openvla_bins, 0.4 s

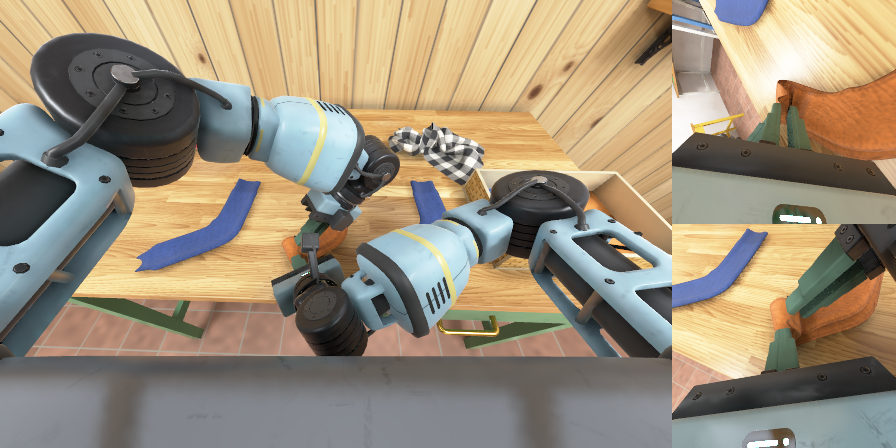R -79 78 460, -36 -22 91, 89 -37 26, 0. L -67 33 470, -63 67 39, 63 15 76, 11. Base. Head 0 55. Camera 1244, 0 -57 -82

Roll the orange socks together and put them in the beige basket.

128 128 128 128 128 128 0 131 122 122 136 139 119 36 128 128 128 128 128
